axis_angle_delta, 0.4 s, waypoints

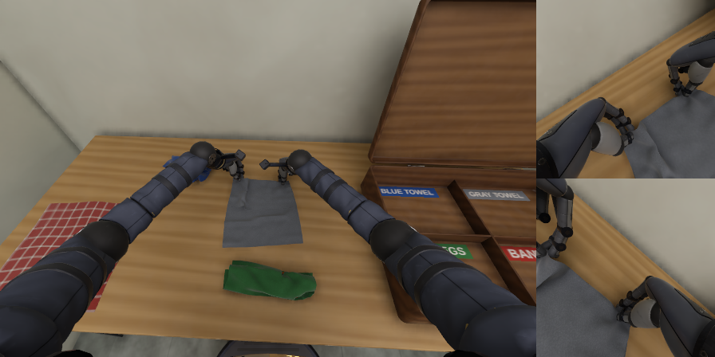R 668 -57 17, -4 6 -100, 100 9 -4, 0, tips 15 39 126, 25 51 126, 7 52 127, -10 40 66, -22 39 59. L 656 109 48, -11 -21 -97, -98 18 7, 0, tips 16 -41 123, 24 -54 125, 6 -54 124, -10 -43 56, -22 -41 51. Base. Head 0 50. Camera 127 0 671, 64 0 -77, 0 -100 0

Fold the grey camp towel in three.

right position: -0.1 0.0 -0.1; rotation: -0.07 0.99 -0.13 0.2; thumb: 0.1 2.1 -0.7; index: -0.3 -1.0 -0.4; middle: -0.1 -1.0 -0.5; ring: 0.0 0.0 -0.2; little: 0.1 0.0 -0.2
left position: 0.0 0.0 -0.2; thumb: 0.0 -0.7 -0.3; index: -0.2 0.4 -0.1; middle: 0.0 0.3 -0.1; ring: 0.0 0.0 0.0; little: 0.0 0.0 0.0
base: 0.0 0.0 0.0
head: 0.0 0.2
